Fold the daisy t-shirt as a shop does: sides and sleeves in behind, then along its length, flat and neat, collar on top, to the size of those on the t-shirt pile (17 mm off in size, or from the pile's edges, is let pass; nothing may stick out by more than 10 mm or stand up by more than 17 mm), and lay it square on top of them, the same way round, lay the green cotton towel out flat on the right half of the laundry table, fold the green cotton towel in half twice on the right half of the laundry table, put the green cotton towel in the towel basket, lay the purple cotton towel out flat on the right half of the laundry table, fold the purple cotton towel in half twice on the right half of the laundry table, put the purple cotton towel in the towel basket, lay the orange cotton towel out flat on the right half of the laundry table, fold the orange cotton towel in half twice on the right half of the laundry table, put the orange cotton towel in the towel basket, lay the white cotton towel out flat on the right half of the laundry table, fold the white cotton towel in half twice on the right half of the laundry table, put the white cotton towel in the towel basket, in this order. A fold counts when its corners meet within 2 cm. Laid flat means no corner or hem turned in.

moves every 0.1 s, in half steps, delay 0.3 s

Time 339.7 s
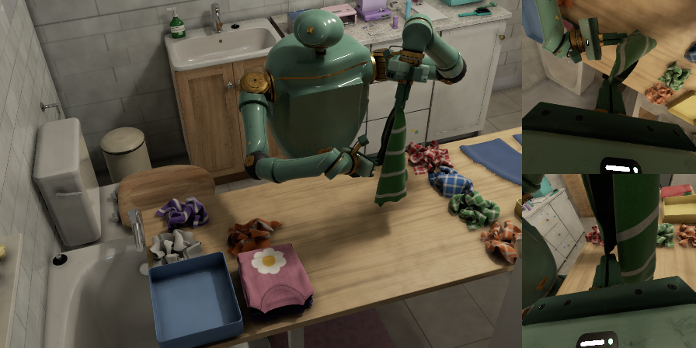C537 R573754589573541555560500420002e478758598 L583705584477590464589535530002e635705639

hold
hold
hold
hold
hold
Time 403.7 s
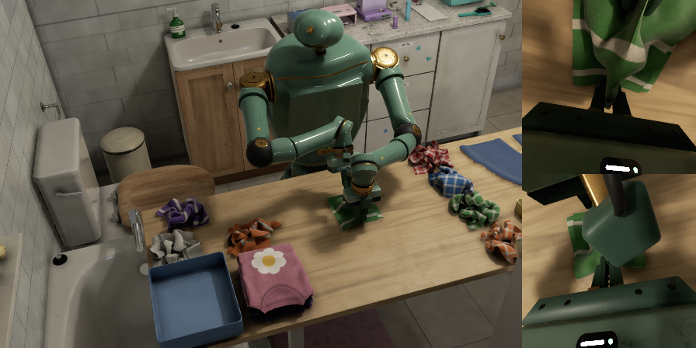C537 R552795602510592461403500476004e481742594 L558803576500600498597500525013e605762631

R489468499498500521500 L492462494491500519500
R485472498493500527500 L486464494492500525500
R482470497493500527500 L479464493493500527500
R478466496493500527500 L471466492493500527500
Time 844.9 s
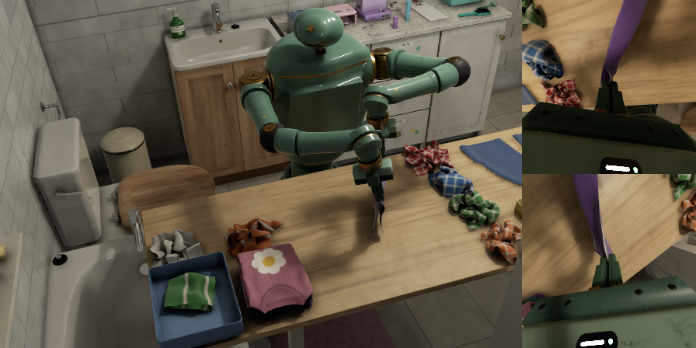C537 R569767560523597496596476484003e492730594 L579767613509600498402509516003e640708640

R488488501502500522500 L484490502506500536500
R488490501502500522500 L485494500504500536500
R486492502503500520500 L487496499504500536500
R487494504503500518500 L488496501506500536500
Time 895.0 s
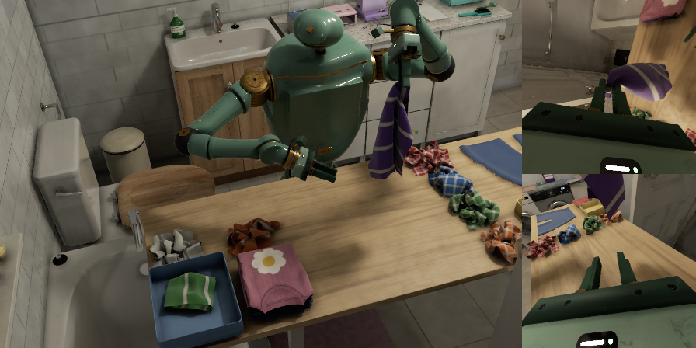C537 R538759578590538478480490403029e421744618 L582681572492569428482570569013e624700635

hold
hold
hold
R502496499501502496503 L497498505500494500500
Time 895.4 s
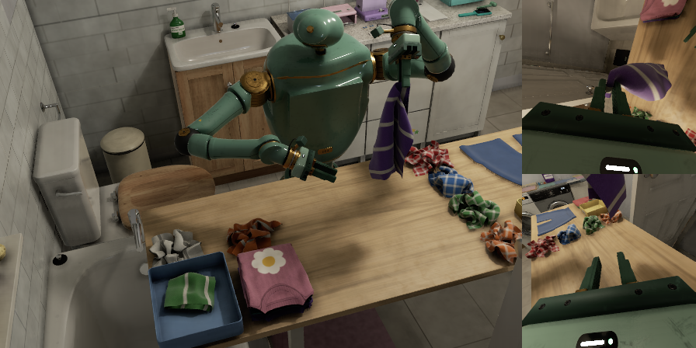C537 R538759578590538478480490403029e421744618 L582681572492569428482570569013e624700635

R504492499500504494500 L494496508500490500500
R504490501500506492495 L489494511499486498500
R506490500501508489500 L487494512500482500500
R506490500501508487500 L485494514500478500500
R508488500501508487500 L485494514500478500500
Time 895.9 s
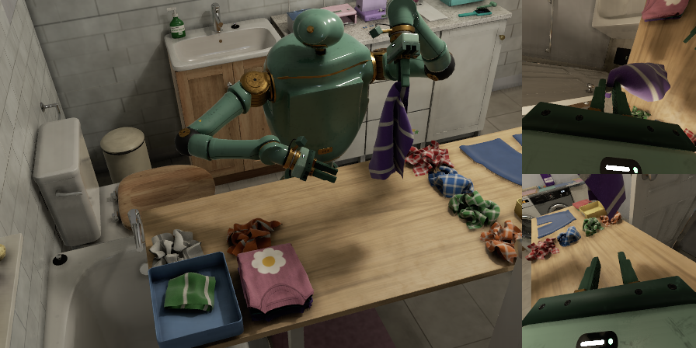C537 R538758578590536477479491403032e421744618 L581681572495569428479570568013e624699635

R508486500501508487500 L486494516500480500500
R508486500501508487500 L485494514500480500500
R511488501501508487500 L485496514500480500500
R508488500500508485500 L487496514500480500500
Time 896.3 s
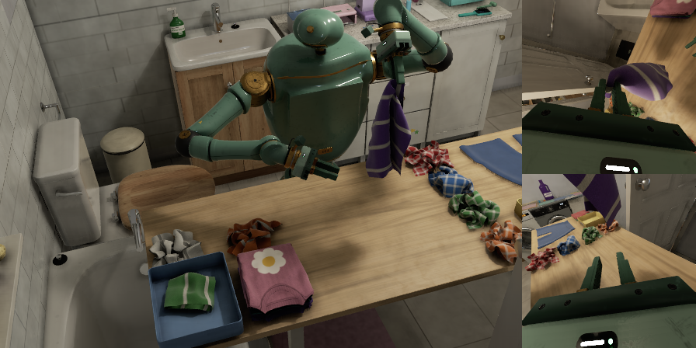C537 R540756578592528471472493404027e422747618 L578680575506569427469570564013e622692637

R508488500500508485500 L489496513500480500500e483462519
R508486500501508487500 L487494512500480500500
R506486498501508487500 L487494514500480500500
R506488498501508487500 L489496513500480500500
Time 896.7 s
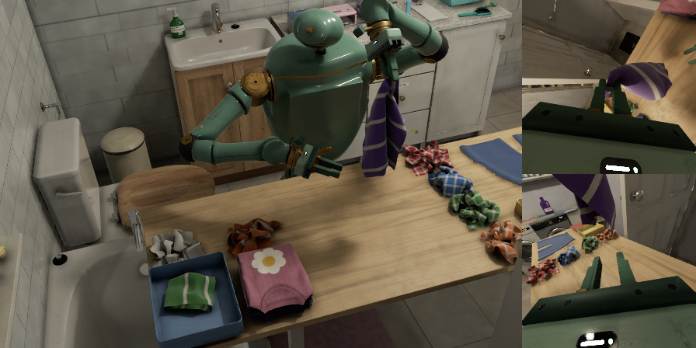C537 R541754577592519466466497406027e423752619 L575679577517568429460570559013e619685640

R508490498501508487500 L489496511500480500500
R508490500501508487500 L489494513500478500500
R508488500501508487500 L488492516500480500500
R508488498501508487500 L488494516500480500500
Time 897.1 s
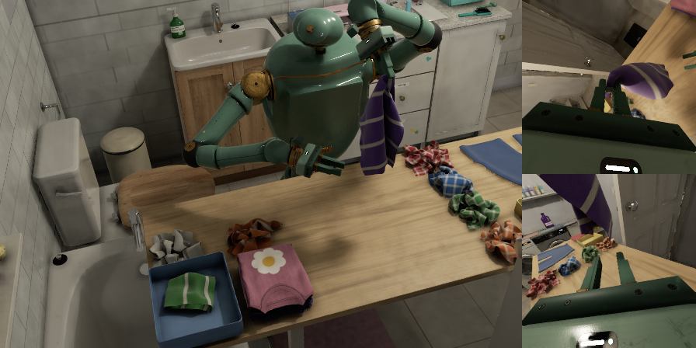C537 R543751577592511461461501408027e426760621 L573678580527568432452571552013e614678644

R506490498501508489500 L491496513500484500500
R504492499500506494500 L492498508500490500500
R502496499 L495498505500494500500
hold
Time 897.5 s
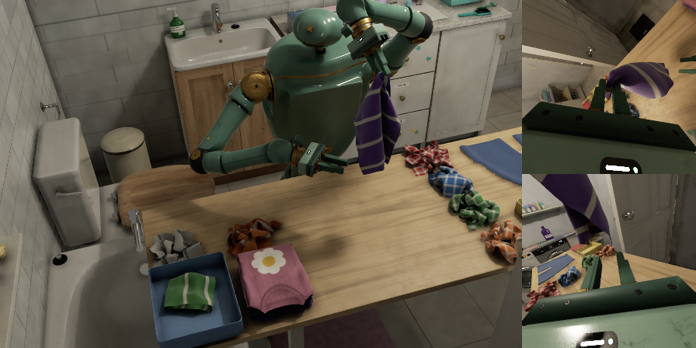C537 R545749576590503456456505410027e430769623 L570677583537569438444570544013e607672648

hold
hold
hold
hold
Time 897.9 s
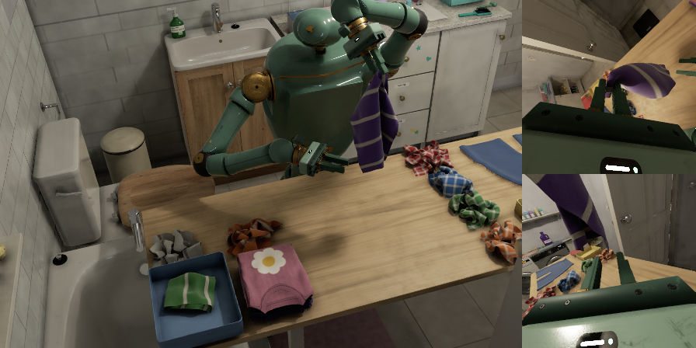C537 R545748576589501454454506412027e432772624 L569677584541568440442571541013e604670650

hold
hold
hold
hold
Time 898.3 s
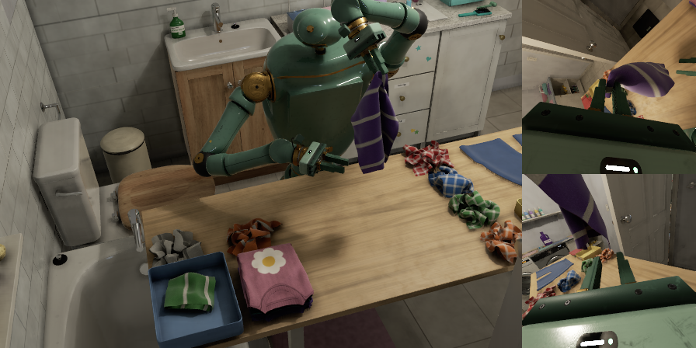C537 R545748576589501454454506412027e432772624 L569677584541568440442571541013e604670650

hold
hold
hold
hold
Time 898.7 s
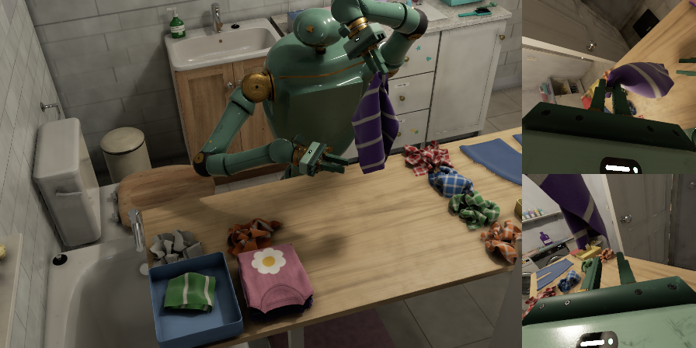C537 R545748576589501454454506412027e432772624 L569677584541569440442571541013e604670650

hold
hold
hold
hold
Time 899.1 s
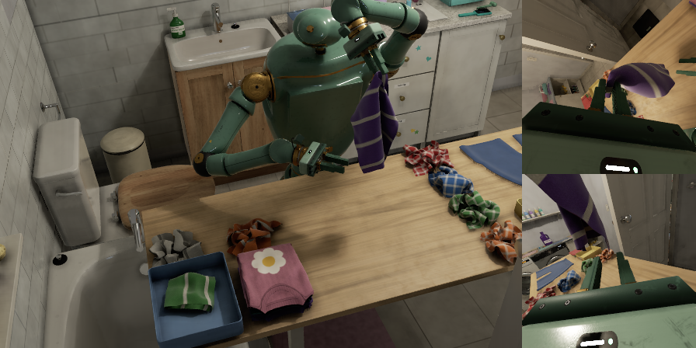C537 R545748576589501454454506412027e432772624 L569677584541569440442571541013e604670650

hold
hold
hold
hold
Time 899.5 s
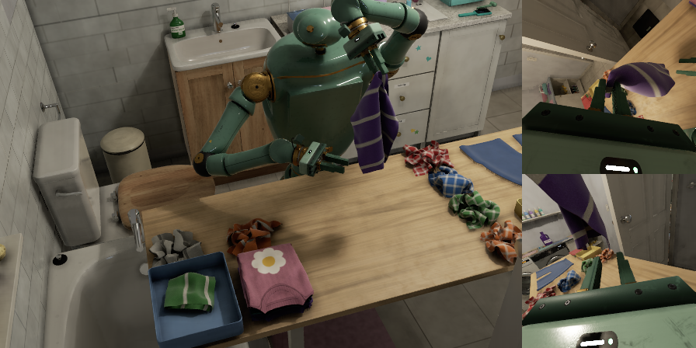C537 R545748576589501454454506412027e432772624 L569677584541569440442571541013e604670650

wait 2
R508498498498498499496
R513500496495496497500
R521500492493494498500
R523500487493494498500
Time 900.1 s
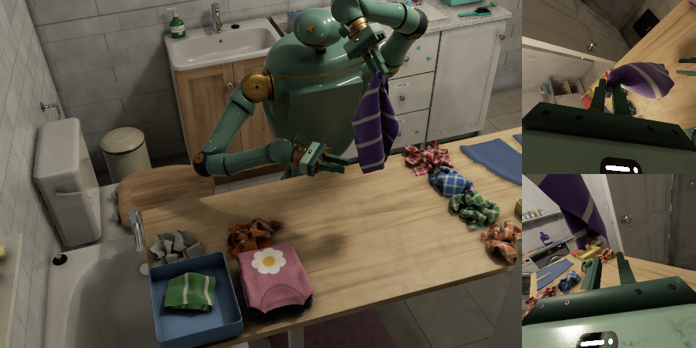C537 R545748576589500454454506411027e432772624 L569677584541568440442571541013e604670650

R527498486493492496500
R528498488493492496500
R528498490
R530500489
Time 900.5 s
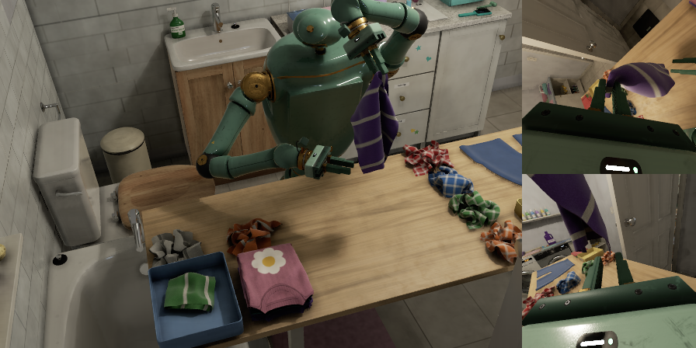C537 R550748574591496458458503409023e435772621 L569677584541568440442571541013e604670650

R530498488498500501500 L501500502
R528494488
R523494492
R515498494
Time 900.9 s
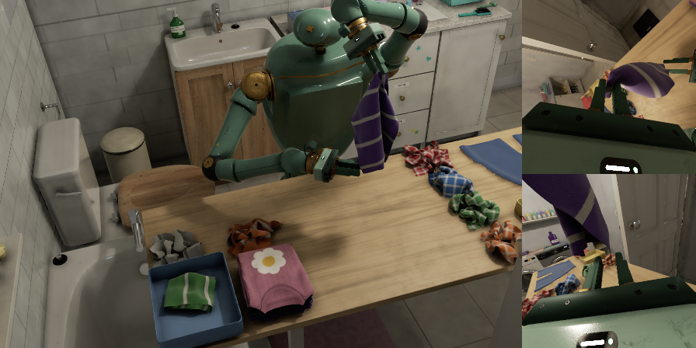C537 R556748571592494461461501408023e440772617 L569677584541568440442571541013e604670650

R508498498
hold
hold
hold
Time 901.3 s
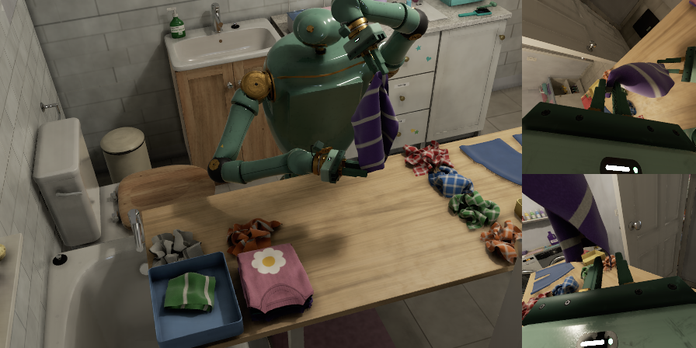C537 R561748569592494461461500408023e445772614 L569677584541569440442571541013e604670650

R499498502500500500495
hold
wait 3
R500500500500500500495
R500500500500500500495
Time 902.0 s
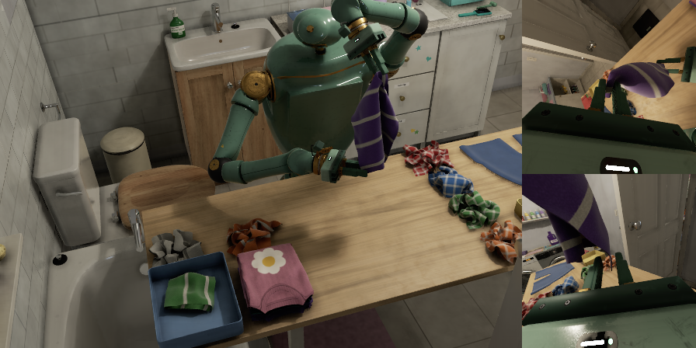C537 R561747569592494461461500408023e446772614 L569677584541569440442571541013e604670650

R501498502500500500495
R501498502500500500496
R501498502500500500497
R500500500500500500497
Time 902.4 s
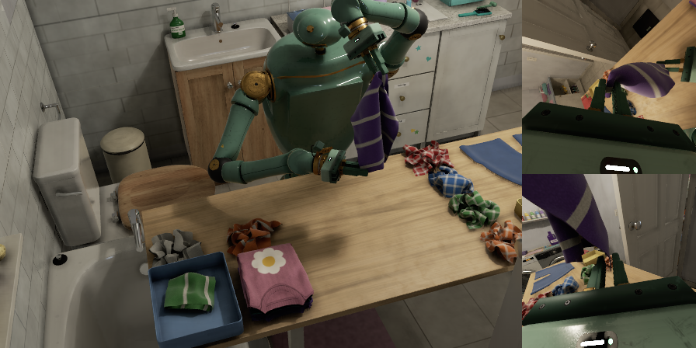C537 R561747569592494461461500408012e446772614 L569677584541569440442571541013e604670650

hold
R499498502500500500497
R499498502
hold
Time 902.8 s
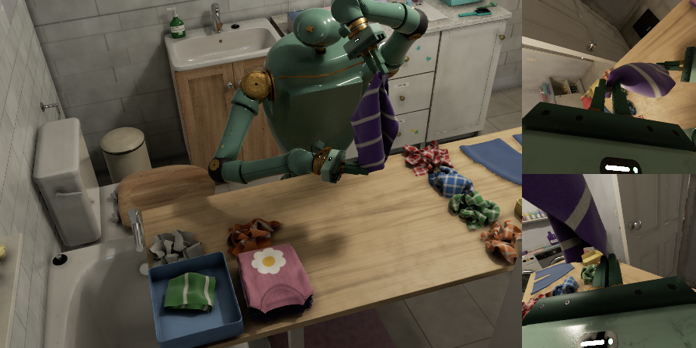C537 R561747569592494461461500408002e446772614 L569677584541569440442571541013e604670650

R500500500500500500504
hold
hold
R501498502
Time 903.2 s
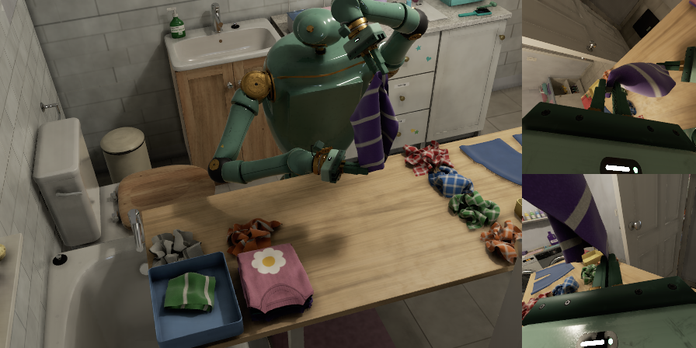C537 R561747569592494461461500408002e445772614 L569677584541568440442571541013e604670650

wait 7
R494494500498498507500 L505502503501502502500
R489488497496496516500 L510506506501504504500
R483482499493494527500 L515512508504506505500
R479476498493492533500 L517518510504508505500
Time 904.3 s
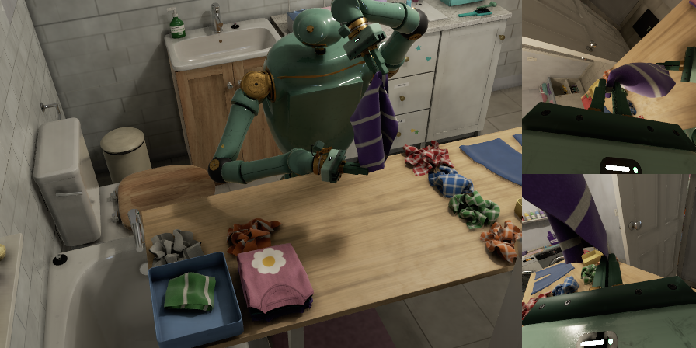C537 R561747569592495461461500408002e446772614 L569677584541569440442570541013e604670650

R475472499493492535500 L519520507504508505500
R473470499491492536500e470378481 L518522505504508505500
R473470501491492536500e478388489 L516526506504508507500
R473468499493492535500 L514528506504508507500
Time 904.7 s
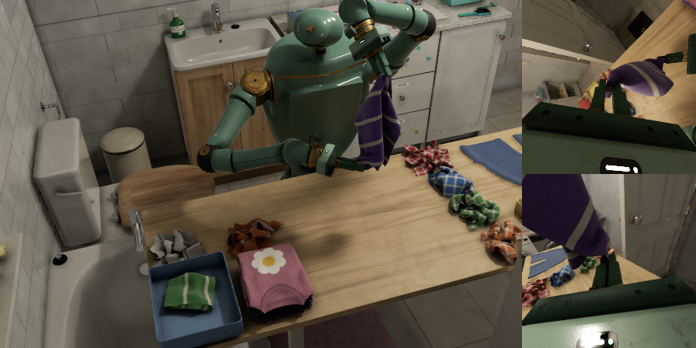C537 R557743568593511465466489407002e439756608 L573680585535571439442568545013e610671650

R475464499493492535500 L512530505505510505500
R477462498491492536500 L509532504505510505500
R475458499489494536500 L507536504505510511500e536536486
R475456499489498534500 L506542507506510515500e539544485
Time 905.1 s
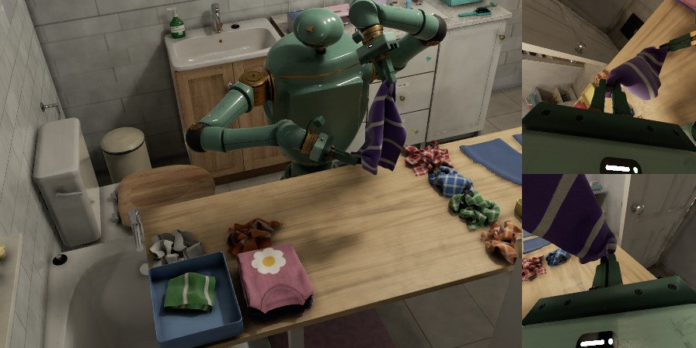C537 R551737568589532468475476406002e434733606 L576686586528574439442564551013e619675649

R472452497486500533500 L505548509507510517500
R470446496486500533500 L503554510507512517500
R470442496487500535500 L503558510507512517500
R472440497487500535500 L505562511507512517500
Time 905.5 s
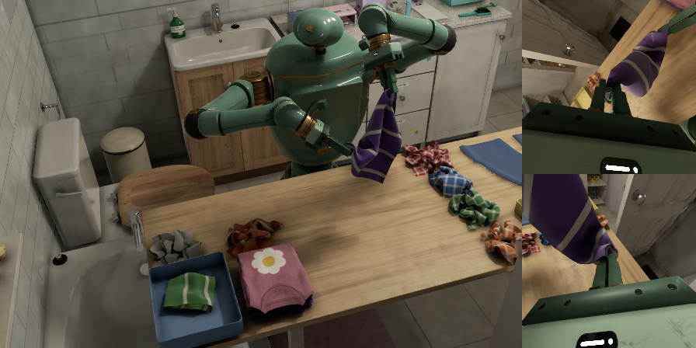C537 R545728567579552468486464408002e435720605 L578695587517578440441557558013e626683646

R477444500484500533500 L503564510507512517500
R480448503484502533500 L500564506507512519500
R480448503484504533500 L496568501506512521500e530582488
R483446505484504532500 L494572500506512523500
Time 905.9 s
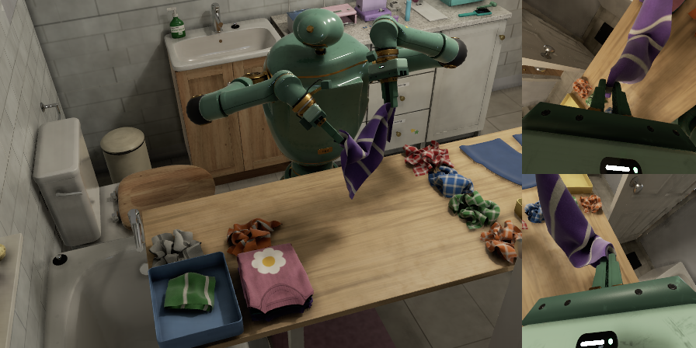C537 R539716566565566462497452412002e438708606 L578708589502582443440547565013e636694644

R487450506483506530500 L491576498507510525500
R489452505483506530500 L485576498505510526500
R491454505485506529500 L478574496505510524500
R491456505485506527500 L476572494506510521500e504590499
